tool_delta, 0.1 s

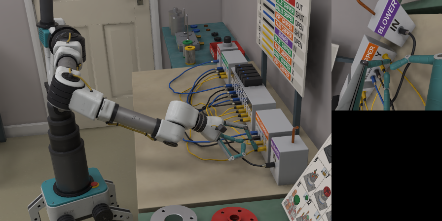R 249 814 1324, 86 50 7, -50 86 -4, 12, tips 0 6 197, 13 7 146, -14 8 146. Base. Camera 877, -3 45 89, 100 6 0

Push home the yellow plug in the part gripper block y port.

R499492507500500500488t500492503i500500500m500500500 B500500500
